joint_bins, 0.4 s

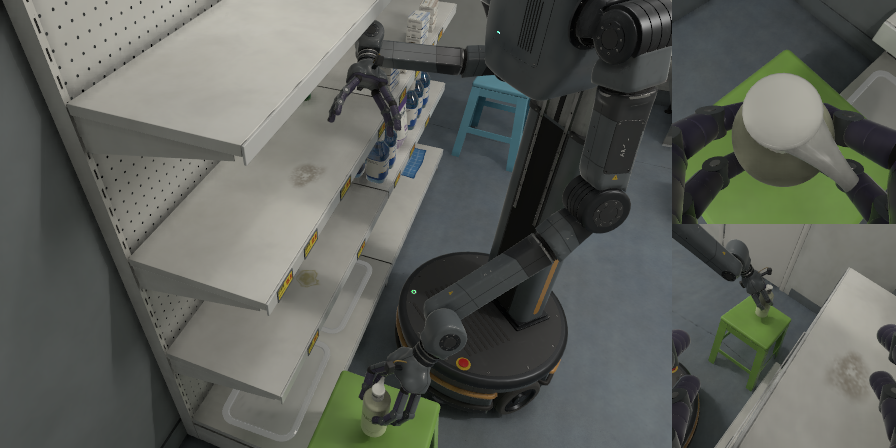R joints -35 2 33 125 -100 91 162, 386 -218 1012, 40 77 -50, 90 -24 35, 151, tips 22 -87 176, 22 87 176, -22 87 176, -22 -87 176. L joints -3 13 -15 61 -4 -18 114, 600 335 580, 62 1 -78, 2 -100 0, 47, tips 22 32 175, 22 -34 175, -22 -36 176, -22 35 175. Torso joints 769. Camera 933 890 1780, -28 -68 -68, -92 39 -1

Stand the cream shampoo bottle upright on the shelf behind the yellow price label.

128 128 128 128 128 128 128 255 128 128 128 128 128 128 128 128 128 128 128 128 120 133 128 148 132 116 127 55 128 128 128 128 128 128 128 128 128 128 128 128 128
